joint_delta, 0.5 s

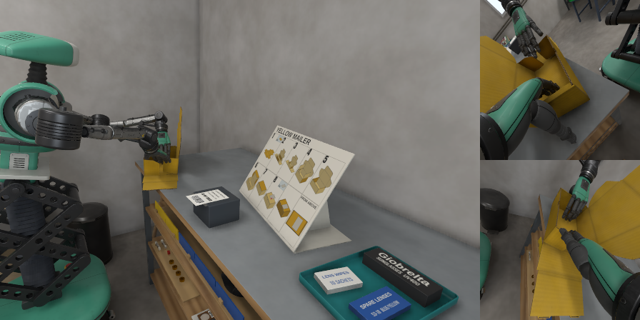R joints 116 85 -118 126 99 -42 -21, 424 -215 820, -4 5 -100, 58 82 2, 30, tips 56 104 74, 27 143 96, 5 154 102, -18 145 97, -40 123 85. L joints 69 22 -50 72 87 -90 -70, 547 51 798, 1 1 -100, 32 95 1, 96, tips 15 12 123, 21 -106 124, 4 -106 125, -13 -107 122, -27 -101 104. Torso joints 173. Base. Camera 114 -1310 1224, 54 79 -29, 83 -56 4

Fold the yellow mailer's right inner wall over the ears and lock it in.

R489667498417741422048501t500500500m500501499r500500500 L506496488500486496509500t500500500i500500500m500499501r500500500l499497498 T496 B500500500
